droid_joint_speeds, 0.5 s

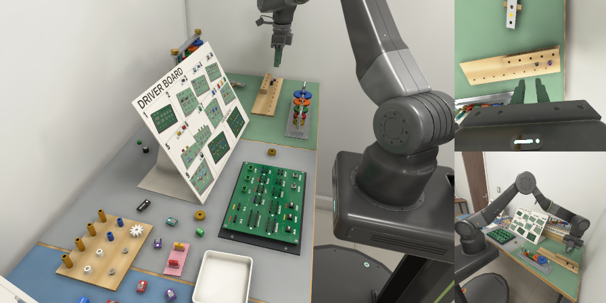R joints 53 58 52 0 70 -49, 404 -567 917, 0 1 -100, -8 -100 -1, 22. Torso joints 460. Camera 305 602 1372, 20 -76 -62, -97 -26 1

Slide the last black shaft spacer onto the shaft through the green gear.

[0.01, 0.20, -0.16, 0.01, -0.04, -0.13, 0.80, 0.000]
